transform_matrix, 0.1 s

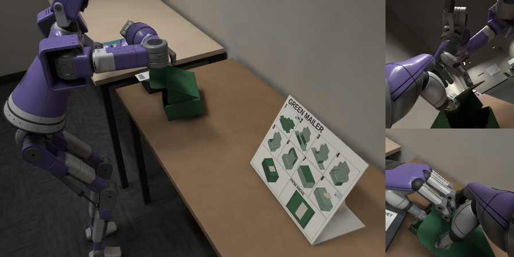R 456 77 969, 9 0 -100, 100 -4 9, 83, tips 18 -4 124, 21 94 125, 4 94 125, -12 95 122. L 446 105 968, 1 -90 -44, -1 44 -90, 36, tips 14 -19 125, 21 -70 126, 4 -70 125, -12 -71 122. Base. Camera 137 -1655 1818, 20 80 -57, 96 -29 -7
right matrix: 0.038 0.995 0.090 0.456 0.999 -0.038 0.003 0.077 0.007 0.090 -0.996 0.969; gripper: 0.083; thumb: 0.018 -0.004 0.124; index: 0.021 0.094 0.125; middle: 0.004 0.094 0.125; ring: -0.012 0.095 0.122
left matrix: -1.000 -0.006 0.008 0.446 -0.010 0.435 -0.900 0.105 0.002 -0.900 -0.435 0.968; gripper: 0.036; thumb: 0.014 -0.019 0.125; index: 0.021 -0.070 0.126; middle: 0.004 -0.070 0.125; ring: -0.012 -0.071 0.122
base: 0.000 0.000 0.000

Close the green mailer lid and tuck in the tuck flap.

right matrix: 0.029 0.994 0.107 0.456 1.000 -0.029 -0.005 0.075 -0.002 0.107 -0.994 0.965; gripper: 0.082; thumb: 0.013 -0.002 0.124; index: 0.021 0.095 0.125; ring: -0.012 0.095 0.121
left matrix: -1.000 -0.003 0.009 0.446 -0.009 0.442 -0.897 0.106 -0.001 -0.897 -0.442 0.971; gripper: 0.019; thumb: 0.014 -0.034 0.122; index: 0.021 -0.071 0.125
